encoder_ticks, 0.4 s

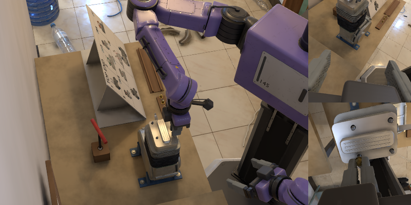R joints 102 62 80 130 61 105 -112, 386 -194 317, 0 0 -100, -56 -83 0, 9. L joints 105 64 69 124 -29 -51 -49, 395 63 365, -10 -80 -59, -99 13 0, 94. Torso joints 841. Base. Camera 1100 268 1592, -47 -37 -80, -66 75 5
3205,2758,2954,3525,2746,3241,768,9,3238,2780,2837,3459,1722,1464,1485,94,841,0,0,2048

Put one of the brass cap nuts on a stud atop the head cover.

3201,2761,2951,3526,2743,3236,770,8,3238,2781,2837,3459,1722,1463,1485,94,841,0,0,2048
